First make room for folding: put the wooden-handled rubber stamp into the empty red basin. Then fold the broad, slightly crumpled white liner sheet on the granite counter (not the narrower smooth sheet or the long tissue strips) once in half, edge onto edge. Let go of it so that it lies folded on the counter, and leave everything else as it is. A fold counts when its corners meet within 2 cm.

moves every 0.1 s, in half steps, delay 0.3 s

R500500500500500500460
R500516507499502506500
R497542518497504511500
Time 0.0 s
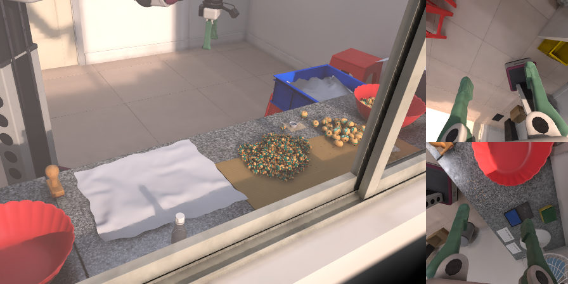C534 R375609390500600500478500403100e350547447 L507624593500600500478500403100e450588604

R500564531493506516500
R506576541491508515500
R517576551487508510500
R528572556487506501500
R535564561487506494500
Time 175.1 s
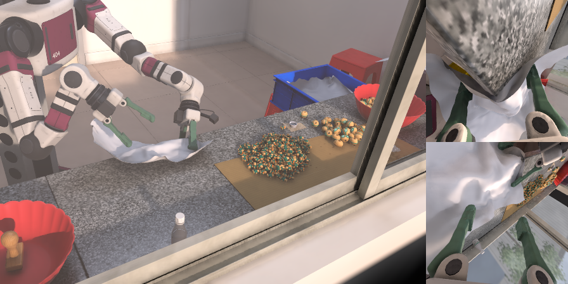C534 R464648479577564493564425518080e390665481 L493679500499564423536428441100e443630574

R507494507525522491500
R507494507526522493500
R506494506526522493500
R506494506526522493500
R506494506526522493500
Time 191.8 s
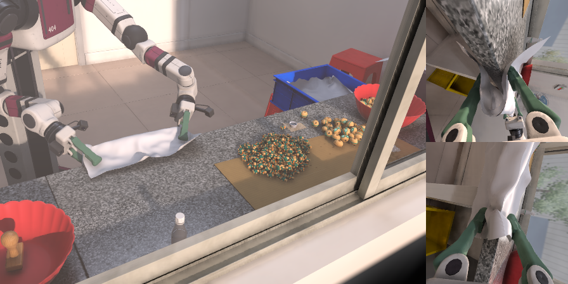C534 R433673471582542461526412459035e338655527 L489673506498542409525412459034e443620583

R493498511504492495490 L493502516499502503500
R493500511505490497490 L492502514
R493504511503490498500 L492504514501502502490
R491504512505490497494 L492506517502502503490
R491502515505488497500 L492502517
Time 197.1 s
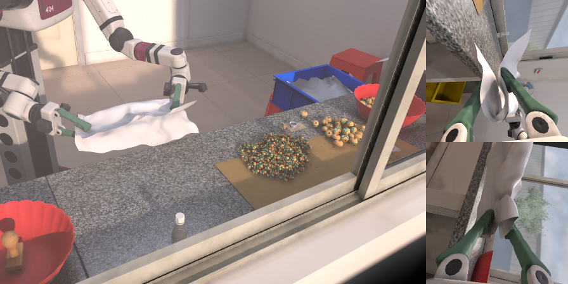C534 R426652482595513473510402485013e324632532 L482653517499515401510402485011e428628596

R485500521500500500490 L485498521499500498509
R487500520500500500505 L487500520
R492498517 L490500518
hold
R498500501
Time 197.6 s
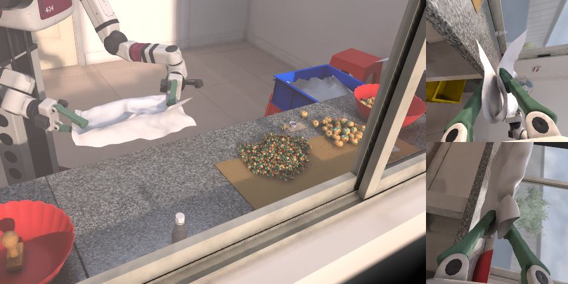C534 R423652487595513473509402485007e322629538 L479652522500515401509401486006e421633599

R500500500500498500507
hold
R500500500499500498497
hold
hold
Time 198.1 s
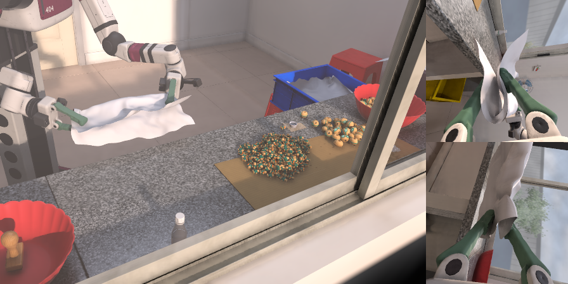C534 R422652489596513474510402485011e322628539 L478652523500514401509401486007e421633600

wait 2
R500502500 L500502500
R500510500e502512503 L500512500e500512500
R500524500e502526503 L500524500e500526500
R500536500e501538502 L500536500e498538501
R500548500e499542498 L500548500e500542500
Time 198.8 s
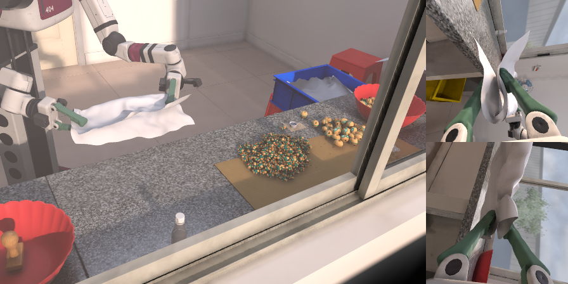C534 R422652488596513474509401485005e321629539 L478652523500514401509401486007e421634600

R500554500e500544496 L500554500e503542501
R500550500e500542496 L500548500e503540501
R500542500e500540500 L500542500e500540500
R500538500e501540502 L500540500e500540500
R500538500e501540502 L500538500e500540500
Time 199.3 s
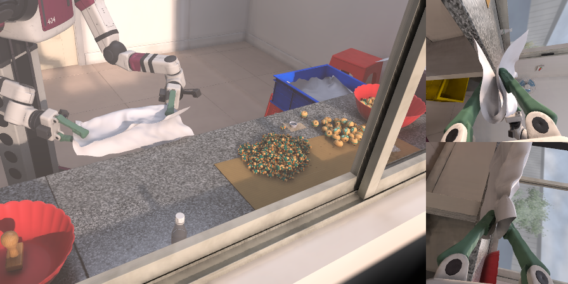C534 R422665489596513474509401485005e321640538 L478665523500514401509401486007e421645600

R500538500e499540503 L500538500e500540500
R500540500e499540503 L500538500e500540500
R498542501e501540502 L500540500e500540500
R498542501e501540502 L500542500e500542500
R499538498e500542504 L500538500e497542499
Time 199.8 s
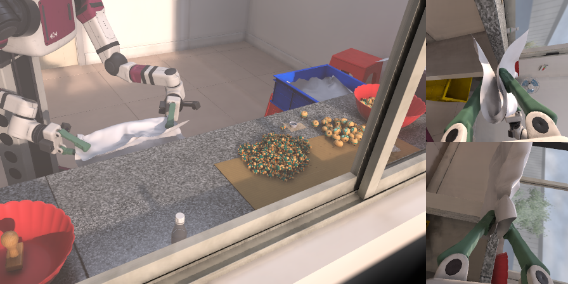C534 R423676488596513474509401485005e321652538 L478676523500514401509401486007e421657600

R500528500e504540510 L500528500e496544498
R500514500e503526508 L500516500e497528499
R500504500
hold
hold
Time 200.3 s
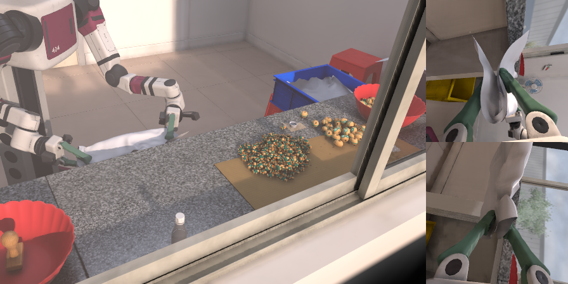C534 R422686489596513474509401485005e321662539 L478685523500514401509401486007e421667600

hold
R502520496 L502520499501500502500
R505538492501500502500 L503538493
R507544489 L507542489
R509540485 L509540485
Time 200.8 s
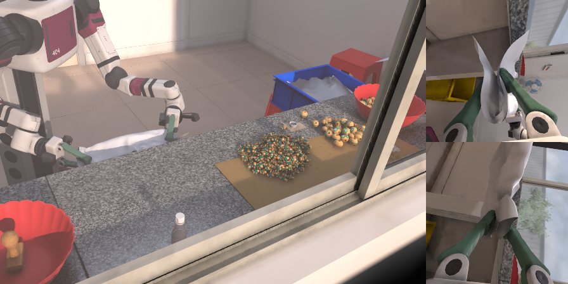C534 R422686488596512474509401485005e321662537 L478686523500514401509401486007e421667600

R512524481 L513524480
R514508477 L516508476
R515498474 L516498476
R514492477 L515492479
R509484488 L510484486
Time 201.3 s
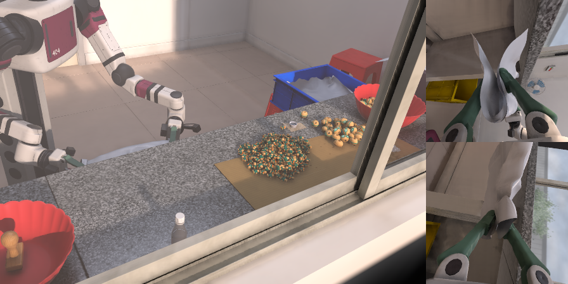C534 R425695485596513474509402485005e322665529 L480695519499514401509401486007e428662598

R502478496 L504478495
R498476501 L500476500
R498476501 L497474499
R500474500 L499474498
R502474499 L500476500
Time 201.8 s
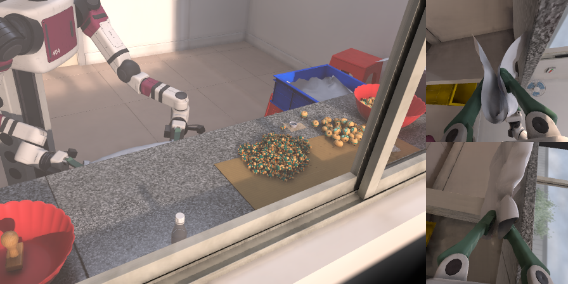C534 R428691480596514474510402485005e325667527 L483691515500515401509402485007e432659595

R502474499 L500476500
R500476500499502498500 L500476500
R500476500 L500474500
R500476500 L500474500
R500476500 L500476500
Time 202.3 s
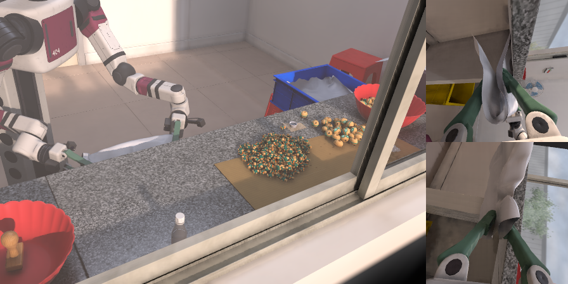C534 R428684480596514474510402485005e325666530 L483684515500515401509402485007e428661595

R499478498 L500478500
R499486498 L500486500
R500494500
L500498500
hold
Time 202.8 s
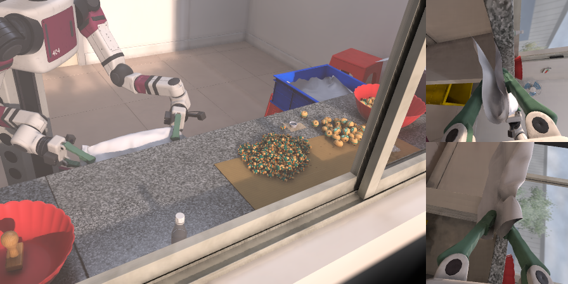C534 R428678480595513473509402485005e325666531 L483678515500515401510402485007e427662595

L500500500
hold
hold
R500496500 L500494500
R500482500e499482498 L500482500e500482500
R500466500e499464498 L500466500e500464500
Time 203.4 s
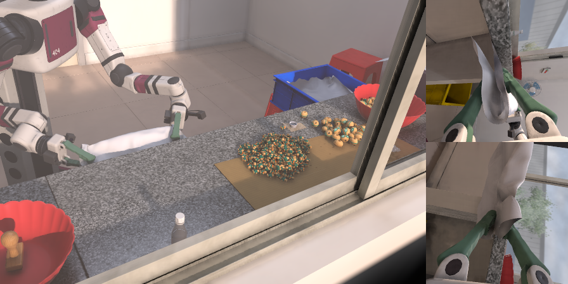C534 R428678480595513473509402485005e325666531 L483678515500515401509402485007e427662594

R498458501e499456498 L498458501e500456500
R498460501e499458498 L498460501e501458502
R500472500e499470498 L500472500e501468502
hold
hold
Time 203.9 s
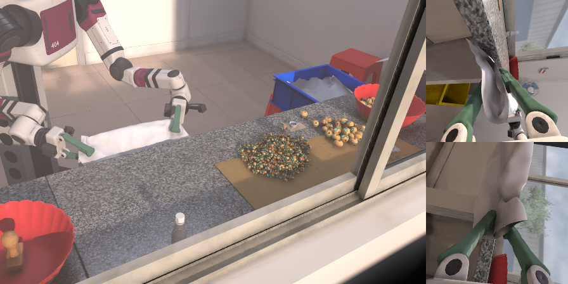C534 R428670480595513473509402485005e325660531 L483670515499515401509402485007e427655594

hold
hold
hold
R502492496 L502492496
R504484491 L506484491
R505482490 L507482489
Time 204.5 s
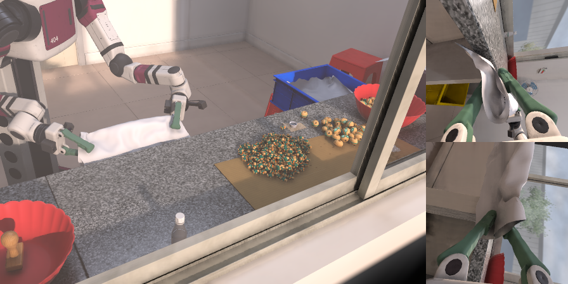C534 R428668480595513473509402485005e325656531 L483668515499515401509402485007e427652594

R505484490 L506484491
R503490493 L504488495
hold
R498498501500500500500
hold
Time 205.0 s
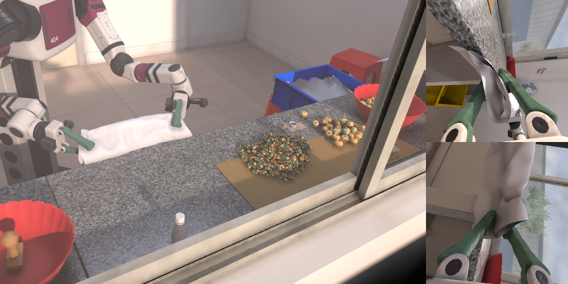C534 R429664478595513473509402485005e326657528 L485664513499515401509402485007e428650593

R500500500
R500498500
R500490500e499490498 L500490500e500490500
R500474500e498472497 L500474500e500472500
R500458500e499460498 L500458500e500460500
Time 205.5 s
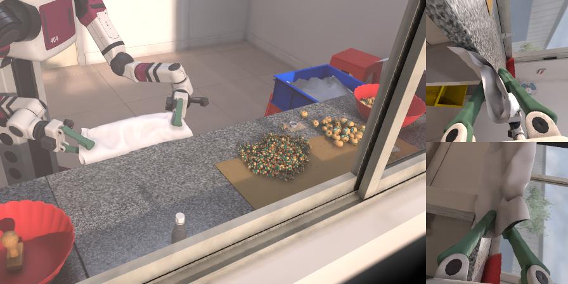C534 R429664478595513473509402485005e326657528 L485664512499515401509402485007e428650593

R498452501e499458498 L500452500e500458500
R500450500e499460498 L500450500e499460498
R500458500e499460498 L500456500e500460500
R500470500e499458498 L500470500e501460502
Re500474500 Le501474502
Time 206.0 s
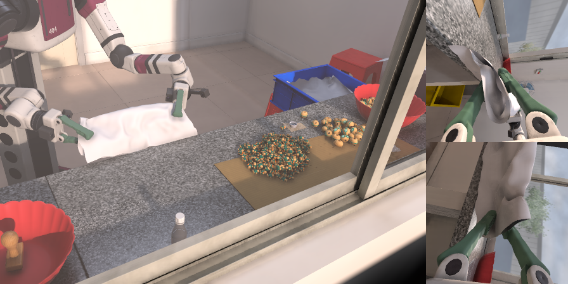C534 R429653478595513473509402485005e326648528 L485653512499515401509402485007e428640593

hold
R500500500
hold
hold
hold
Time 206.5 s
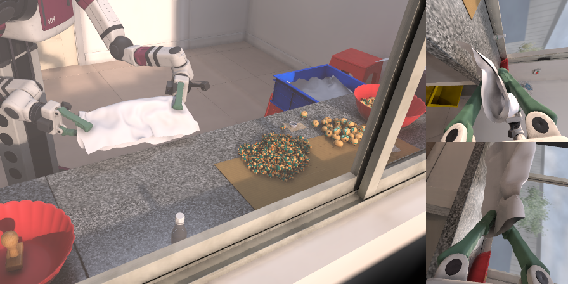C534 R429649478595513473509402485005e326642528 L485649512500515401509402485007e429635593

hold
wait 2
R510504486497500499500 L508502486499500498500
R518508472496498498500 L515508472496500498500
R519514470496498498500 L519514470496500498500
R516520476496500498500 L517520475
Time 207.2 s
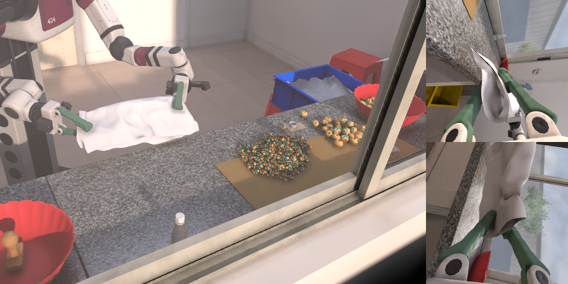C534 R430649477595513473509401486005e326643526 L485649511500514401509401486007e430634592

R507524489 L510524489499500498500
R500526500 L501526502
R498526504501502502500 L499526506503500501500
R497526507504502502500 L497526507506500501500
R495528508508500505500 L497528507507500503500
